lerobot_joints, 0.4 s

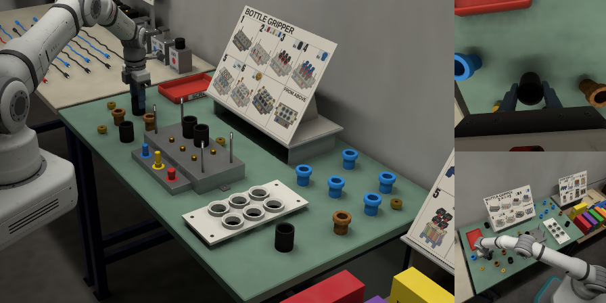R joints -21 72 55 0 54 41, 724 259 861, 0 0 -100, -33 -94 0, 43. Torso joints 613. Base. Camera -579 -1070 1731, 70 52 -50, 60 -80 1
{"j1.pos": -21.3, "j2.pos": 71.7, "j3.pos": 54.5, "j4.pos": 0.1, "j5.pos": 53.6, "j6.pos": 40.6, "grip.pos": 39, "t1.pos": 613.3, "forward.pos": 0.0, "left.pos": 0.0, "turn_left.pos": 0.0}

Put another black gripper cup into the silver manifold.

{"j1.pos": -21.3, "j2.pos": 70.3, "j3.pos": 55.4, "j4.pos": 0.1, "j5.pos": 54.2, "j6.pos": 40.6, "grip.pos": 30, "t1.pos": 613.4, "forward.pos": -0.1, "left.pos": 0.0, "turn_left.pos": 0.0}
